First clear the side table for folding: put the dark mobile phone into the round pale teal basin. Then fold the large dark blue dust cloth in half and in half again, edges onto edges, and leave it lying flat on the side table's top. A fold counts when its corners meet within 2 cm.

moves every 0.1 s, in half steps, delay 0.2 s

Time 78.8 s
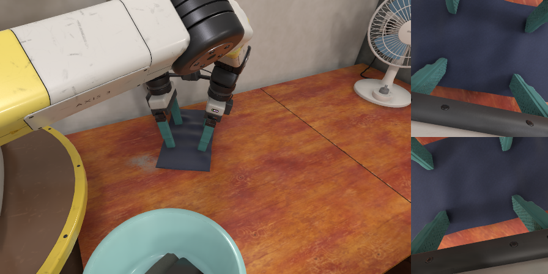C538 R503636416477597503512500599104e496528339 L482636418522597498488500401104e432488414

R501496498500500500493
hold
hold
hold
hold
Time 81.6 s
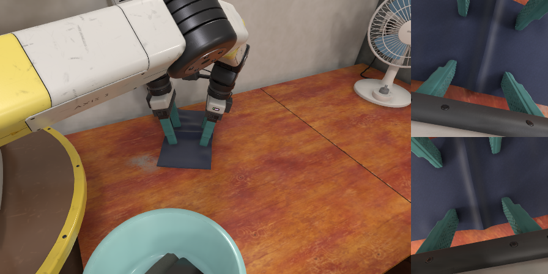C538 R504637418478598502506500600073e495531342 L481637419522597499494500400075e434489413

R494514495500500500490 L494512498500500500497
hold
hold
R497514495
R497514495499500502490 L496512499500500500490
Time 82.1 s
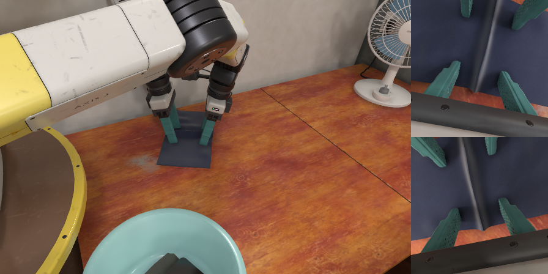C538 R503637418478598502506500600065e495531342 L481637419523597499494500400063e434489413

L494512498
R494514495
hold
hold
R497514495500500500497
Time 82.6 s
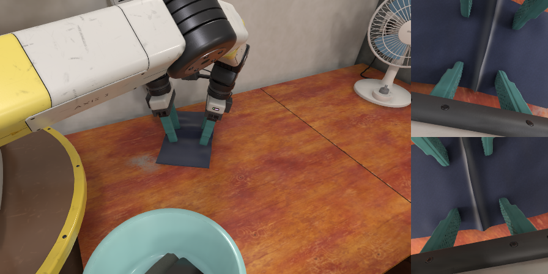C538 R503637418478597501506500600065e495531342 L481637419523597499494500400054e433489414

hold
hold
R495514496499500502490 L494512498500500500490
R494514495
R494514495499500502497
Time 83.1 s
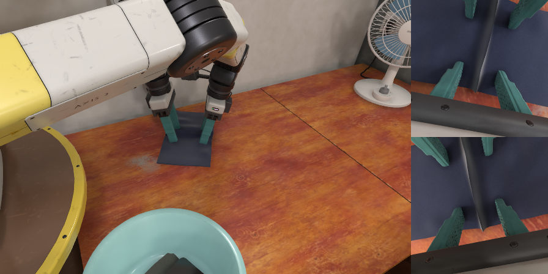C538 R503637418478598502506500600053e495531342 L481637419523597499494500400054e433489414

Re505518497
L494512498500500503497
hold
R494514495500500500490 L493512499500500500490
hold
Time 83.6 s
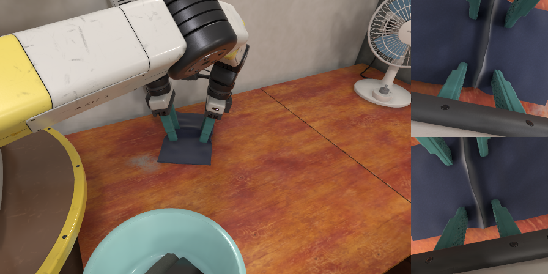C538 R503637418478597501507500600041e495531341 L481637419523597499494500400042e434489413

hold
hold
R494514495499500502490 L493512499500500503490
R494514495499500502490 L493512499500500503490
hold
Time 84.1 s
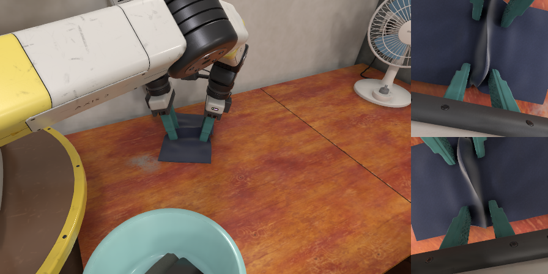C538 R503637418478598502507500600023e495531341 L481637419523597499494500400024e433489414

L494512498500500500500
R494514495499500502492 L493512499500500500490
L493512499500500500490
L491512498499500502490
hold
L494512498502500501503
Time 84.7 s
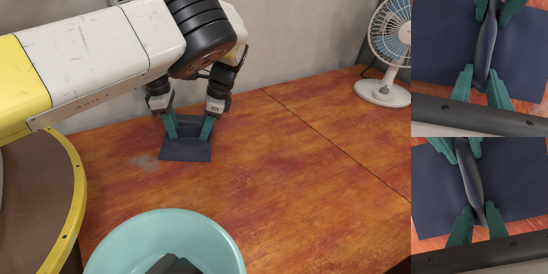C538 R503637418478598502507500600022e495531342 L481637419523597499493500400023e433489414

hold
R495512493500500500492 L494512498499500502494
R494510495500500500492 L493510499
R497508495 L491508498499500502492
R494506495 L491506498502500501492
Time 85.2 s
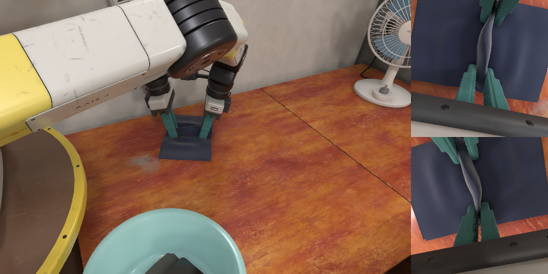C538 R502637418478598502507500600006e495531341 L481637419523597499493500400016e433489414

L491504498502500501492
R497504495 L492504497499500502495
hold
hold
hold
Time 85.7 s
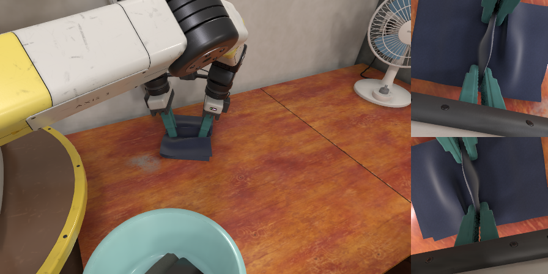C538 R502637418478598502507500600006e495530341 L480637420523597498493500400008e433488414

hold
hold
R498488496 L495486496
R498470496 L495470496
R500458497500500500500 L497460498
R500456497500500500495 L497456498
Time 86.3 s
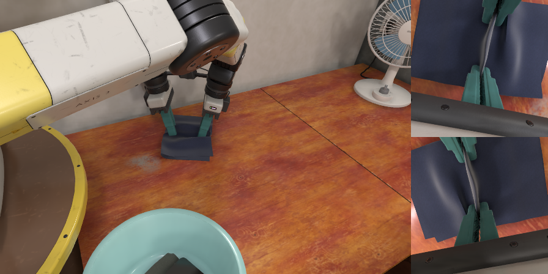C538 R502635418478597501507500600005e495529341 L480635419523597498493500400004e432487414

R500458497 L497458498
R500464497 L498464499
R500476497 L498478499
hold
hold
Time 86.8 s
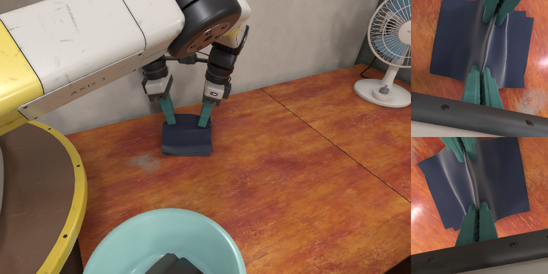C538 R502625418478597502507500600004e495522339 L480625420523597498493500400004e424480413

hold
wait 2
R501474496 L498474496e486490499
R501450493 L498450493e469474494
R499438489 L497438490e463468489
R499438489 L497438490e462470487
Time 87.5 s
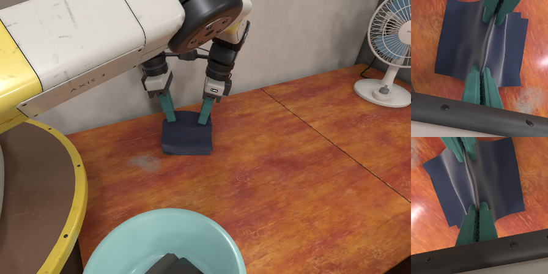C538 R502621418477597502507500600004e495521339 L480621419523597498493500400004e422479412

R500434490 L497436490e462470487
R499434492 L497436490e463472486
R499442492 L497444490e468476485
R499454492 L498454493500500500500e476482489
R501472493 L499474494e489492494
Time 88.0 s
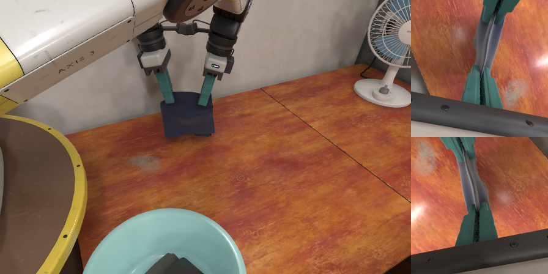C538 R501604416478597502507500600004e494510334 L479604417523597498493500400004e411469407

L498490496
hold
hold
hold
hold
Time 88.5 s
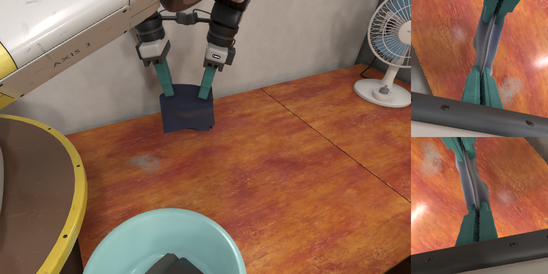C538 R501599415477597501507500600004e493507333 L479599416523597498493500400004e407466405

hold
hold
hold
hold
hold
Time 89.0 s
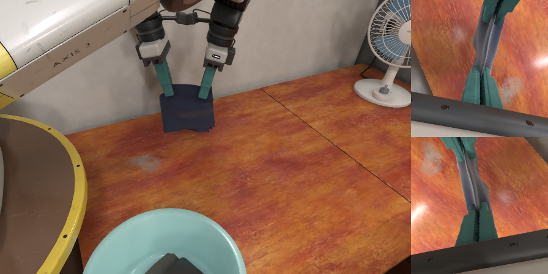C538 R501599415477597501507500600004e493507333 L479599416523597498493500400004e407466405

hold
hold
hold
hold
hold
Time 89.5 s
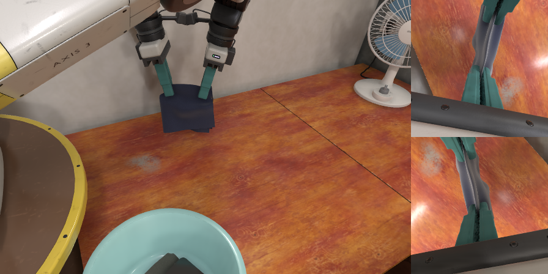C538 R501599415477597501507500600004e493507333 L479599416523597498493500400004e407466405

hold
hold
hold
hold
hold
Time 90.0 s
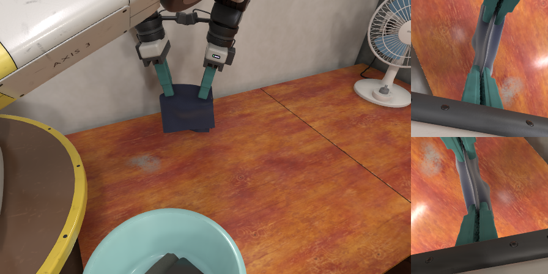C538 R501599415477597501507500600004e493507333 L479599416523597498493500400004e407466405

hold
hold
hold
hold
hold
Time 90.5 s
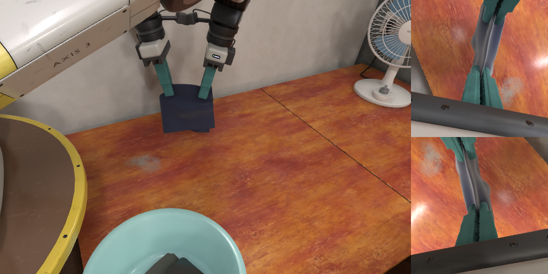C538 R501599415477597501507500600004e493507333 L479599416523597498493500400004e407466405

hold
hold
hold
hold
R487498472500510500500 L487500482500510500500
R473498448497520500500 L473500463499520502500
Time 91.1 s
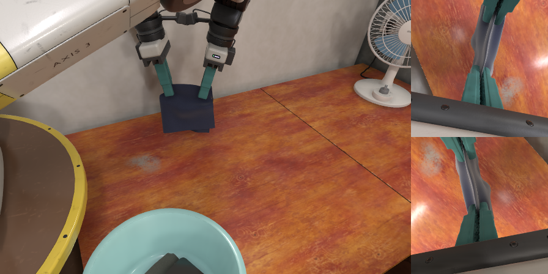C538 R501599415477597501507500600004e493507333 L479599416523597498493500400004e407466405

R467498433492526501500e506462454 L468498454493524502500
R464498430485526503500 L466500453485526503500
R464500433479526507500 L466502453479528507500
R465500434478526508500 L468500454478526508500
R465500434478526508500 L472498455478526508500
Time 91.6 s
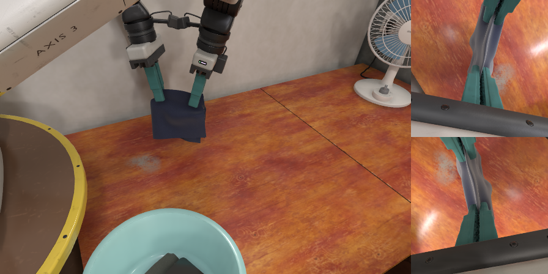C538 R495599402477597500524506597004e494497323 L473599408520597489477494403004e402466407

R503498518504492498500 L498498499500502500500
L497498500
R506500518504494498500
hold
hold
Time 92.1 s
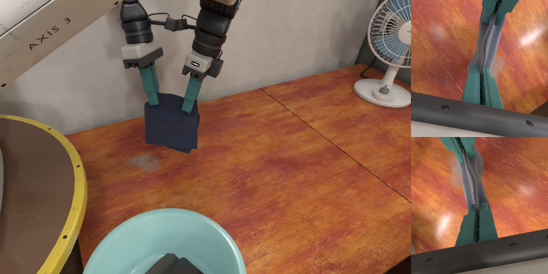C538 R492599398474596495529513595004e493496323 L471599404518597483469489405004e400468410

hold
hold
hold
hold
hold
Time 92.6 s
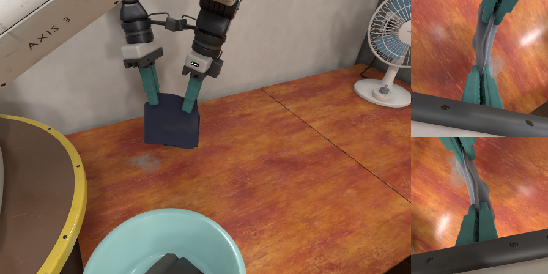C538 R492599398474597496530512595004e493496322 L471599404517597483469489405004e400468410

hold
hold
hold
hold
hold
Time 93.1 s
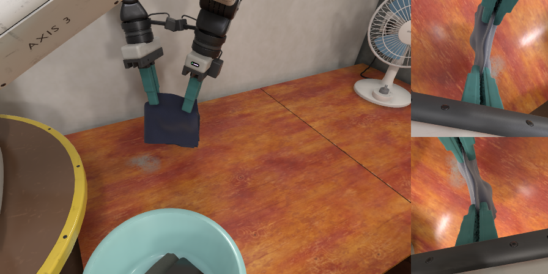C538 R492599398474597496530512595004e493496322 L471599404517597483469489405004e400468410

hold
hold
hold
hold
hold
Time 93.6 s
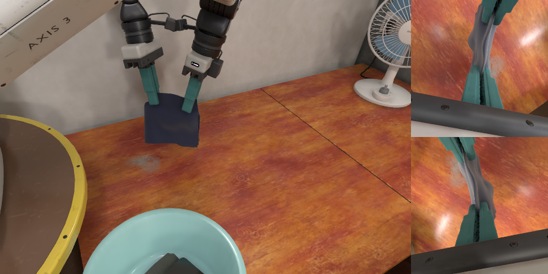C538 R492599398474597496530512595004e493496322 L471599404517597483469489405004e400468410

hold
hold
hold
hold
hold
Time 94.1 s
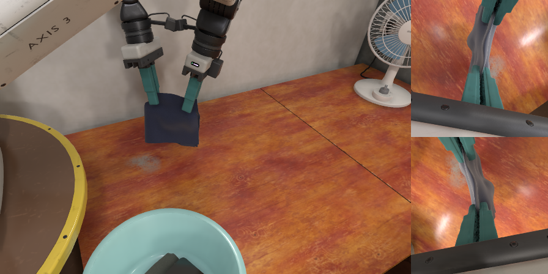C538 R492599398474597496530512595004e493496322 L471599404517597483469489405004e400468410

hold
hold
hold
hold
hold
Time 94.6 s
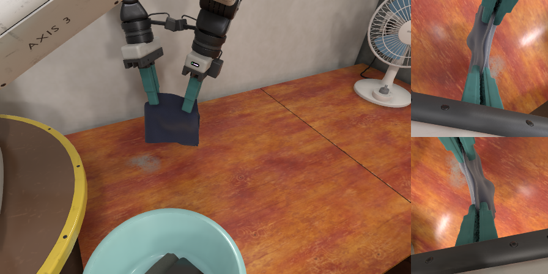C538 R492599398474597496530512595004e493496322 L471599404517597483469489405004e400468410

hold
hold
hold
hold
Le512496492
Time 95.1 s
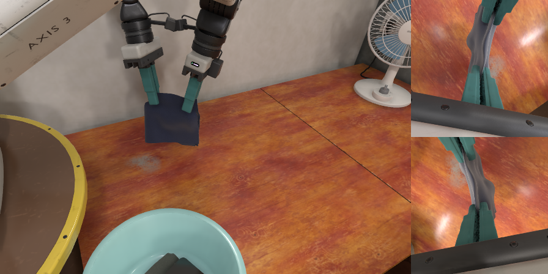C538 R492599398474597496530512595004e493496322 L471599404517597483469489405004e400468410

Le522490479
Le527486473
Le528488471
Le527488473
L498498499e527490473
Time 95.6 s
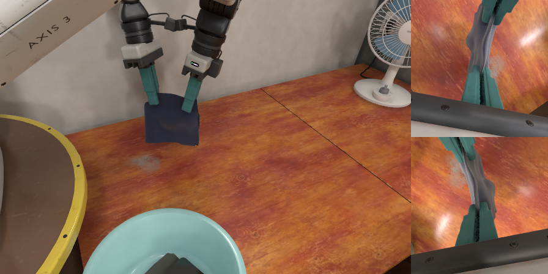C538 R492599398474597496530512595004e493496322 L471599404518597483470489405004e403465406

Le527492473
Le526494474
hold
hold
hold
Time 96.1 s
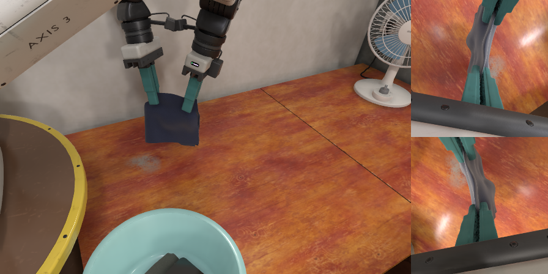C538 R492599398474597496530512595004e493496322 L471599404518597483469489405004e409462398

hold
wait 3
R497498495 L497498495
R487500474493508502500 L487500482493508502500
R475502454486518504500 L478502467483516505500
R468500444483522505500 L473500460481520508500
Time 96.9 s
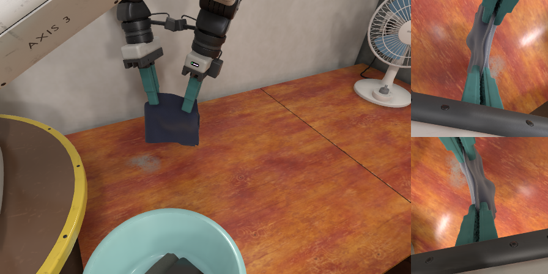C538 R492599397474597496530512595004e493495322 L471599404518597483469489405004e410462397

R467498438482522506500 L472500458481522508500
R466498437481524511500 L474498456483524509500
R465498439481524511500 L474498456483526509500
R465498439481524511500 L472500458483524512500
R465498439483524512500 L472500458483524512500
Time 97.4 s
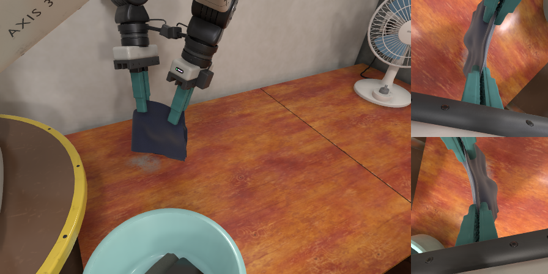C538 R484600383467594488546527584004e492490317 L465600394507594465454472416004e409465402

R465500439484524513500 L474500456484524513500
R465500441484524513500 L475498457484524513500
R465498441483524515500 L476498456486524514500
R463498440485524516500 L475498454486524514500
R463498440485524516500 L475500454488524516500
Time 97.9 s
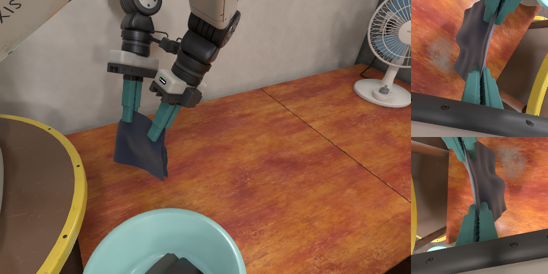C538 R474600367454587483560545567004e493487310 L458600382487587452441454434003e415470406

R463498440488524516500 L475500457488524516500
R466498447489522514500 L480498461489522514500
R472500458490518513500 L482498468491518511500
R484498475494510508500 L488500480495512506500
R493498489
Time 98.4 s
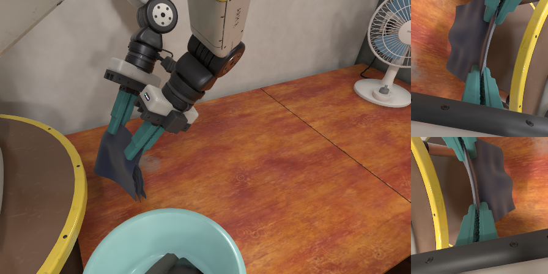C538 R465600352439578485565560546004e495485300 L452600371465577447436439454003e424476407

hold
hold
hold
hold
hold
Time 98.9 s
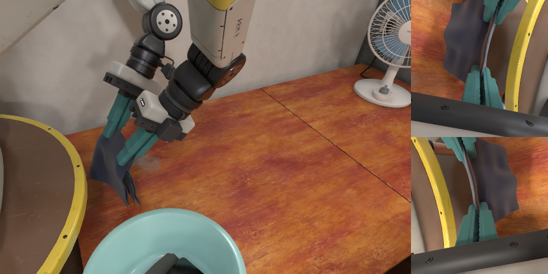C538 R463600349436575486565564542004e495485298 L451600368460575447435436459003e427477407

hold
hold
hold
hold
hold
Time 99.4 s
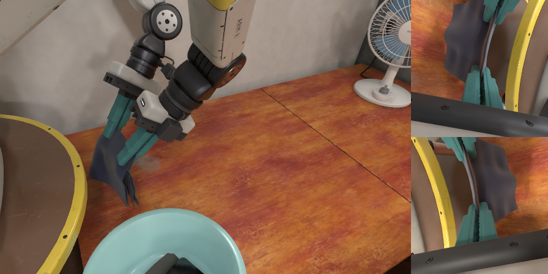C538 R463600349436575486565564542004e495485298 L451600368460575447435436459003e427477407

hold
hold
hold
hold
hold
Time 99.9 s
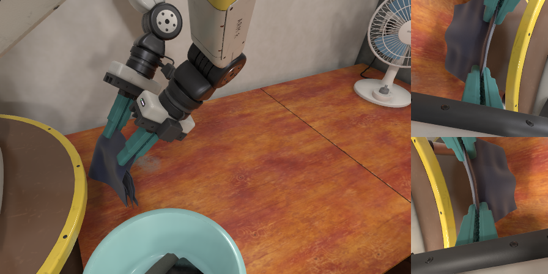C538 R463600349436575486565564542004e495485298 L451600368460575447435436459003e427477407

hold
hold
hold
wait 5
R510518503 L508518506
R521538509 L518538512
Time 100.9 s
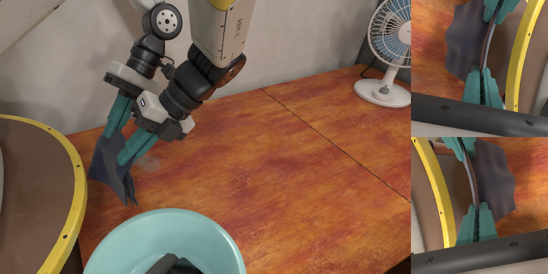C538 R463600349436575486565564542004e495485298 L451600368460575447435436459003e427477407

R527546514 L525546517
R530544516 L528544520
R537536521 L535536523
R544528525 L543528529
R549524529 L548522533
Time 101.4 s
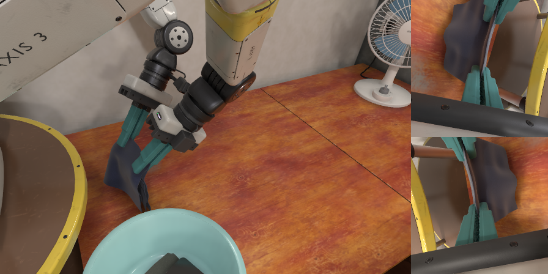C538 R469610353435575485565564541004e500494303 L457610372460574447436436459003e433486411

R550522530 L549520531
R550522530 L549522531
R550524530 L548524533
R549526529 L546526532
R546530526 L543530529
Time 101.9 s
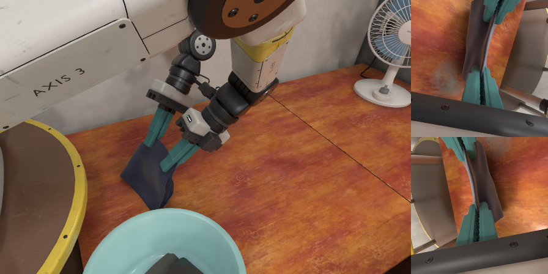C538 R483616362435575485565564542004e504505309 L471616381460575447435436459003e441496414

R543534524 L540532527
R541534522 L538534526
R537534521 L537534524
R535534520 L534532522
R532530518 L529530521
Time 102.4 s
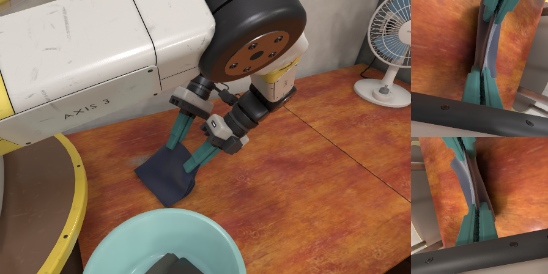C538 R495625370435575486565564542004e506519316 L483625388460574447435436459003e448510415

R529526515 L526526518
R526524513 L523524516
R521520512 L520520513502500501500
R513512506 L513512510
L502504504
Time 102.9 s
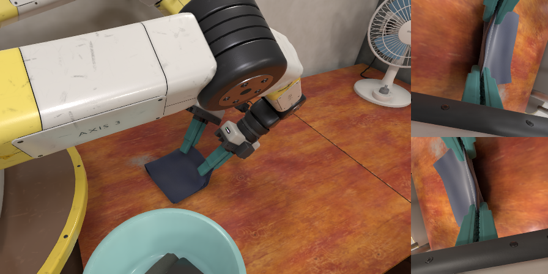C538 R503633375435575486565564541004e506531323 L491633393460575447435436459003e453522415

R500502497
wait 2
R498500496500500500515 L497498500500500500514
R498500496500500500510 L497498500500500500511
hold
R500500497
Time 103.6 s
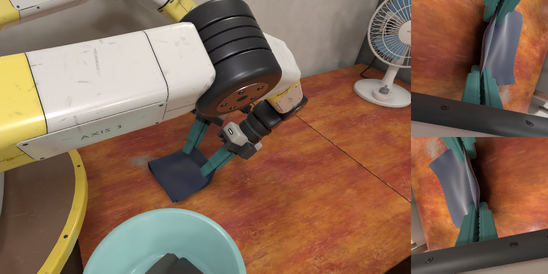C538 R504634376435575486565564542004e506534324 L492634394459574447436435459003e454525414

hold
R498498499500500500492
R498498499500500500493
hold
R497498498500500500508
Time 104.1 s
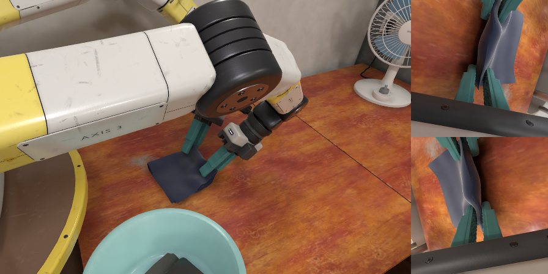C538 R504634375435575485565564541012e506535324 L492634395459574447436435459014e454525414

hold
R498498499
hold
R500498500501500498505 L500498500501500498505
R509494505 L509494505
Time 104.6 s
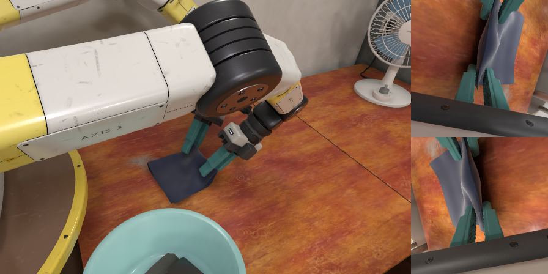C538 R504634375435575485564564541014e506534324 L492634395459574447436435459014e454525414

R517488511500500500505 L518488509500500500509
R522484515 L523484513
R524480514500500500504 L526480516500500500509
R529472515504500495500 L528472520504500495500
R532462515506500489506 L527462521506500489506
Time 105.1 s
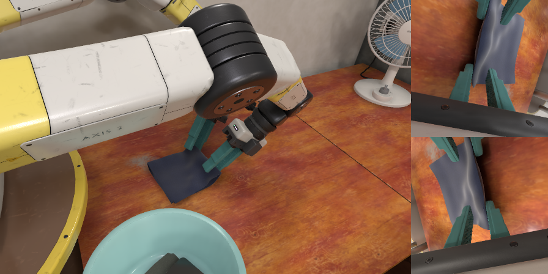C538 R508632378435575485565564541024e505537326 L496632397460575447436436458023e456527414

R529448505512500479500 L518448522513500480500
R522440495518500471507 L503440522518500471507
R512438479522500466500 L486438517522500466500
R501444467521500463508 L472444513525500466508
R486450456517498460500e470372425 L457450506528502468500
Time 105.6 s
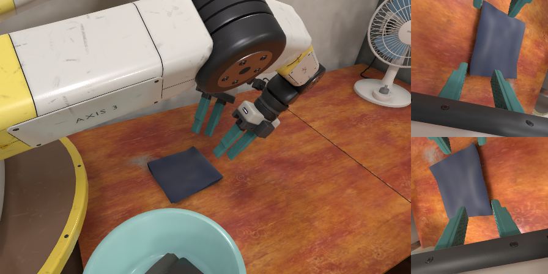C538 R516621380447584492573550546041e505522322 L501621403471584455427450453041e451512414

R474458449511498460507e453378440 L444458499531504474507
R460470440504498460500e435384466 L431470491536504480500
R451480436496496461504 L422480482537504486504
R452486444493496467500 L430486482533502491500
R464490459494498475500 L447490486525502494500
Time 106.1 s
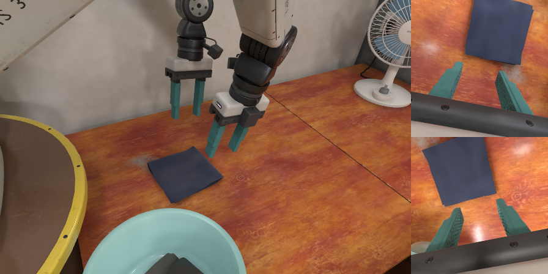C538 R511609368481598504584514552056e494485304 L488609404495598481417485446056e431478405

R480494477 L471494492512502497500
hold
L500498500502500501500
R498498499500500500500
R497498498
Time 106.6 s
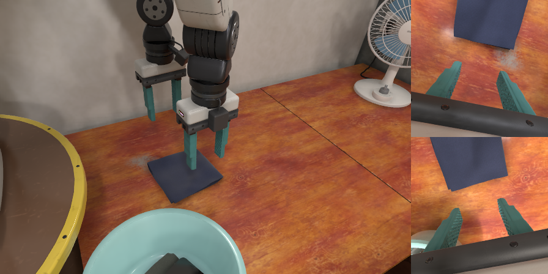C538 R504606359500600501584500554060e481472305 L477607401501600500416500446060e426467393

hold
L498500499
hold
R500500500
R499502502498500499500
hold
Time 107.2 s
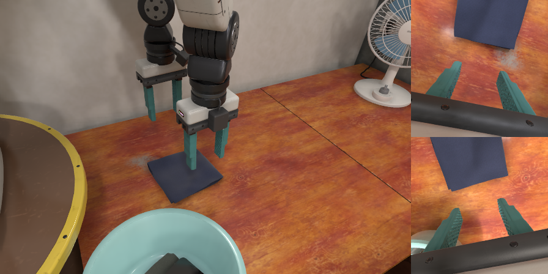C538 R504606359500600501584500554060e481472305 L477607401500600500416500446060e426467392

hold
hold
L495524481500500500495
L491552463500500500488
L489570453
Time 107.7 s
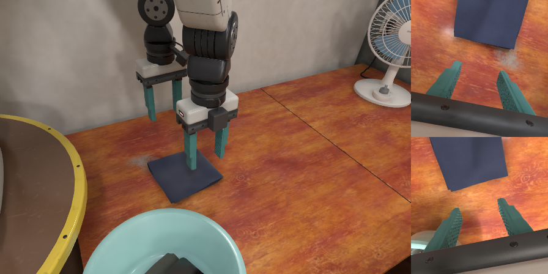C538 R504607359500600500584500554060e481472306 L477607401500600500416500446060e426467392

L489576450500500500482
L487576452
L490570458
L493556477
L495540496
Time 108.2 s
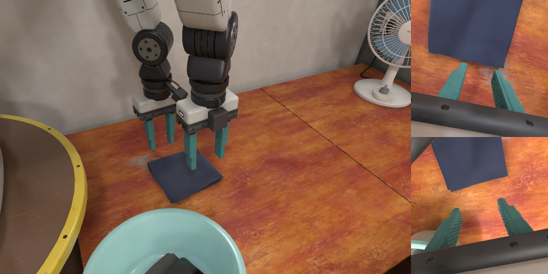C538 R504607359500600500584500554060e481472306 L475625390500600500416499446042e442475388

R498498499 L496530505
L495522503
L496512502
hold
hold
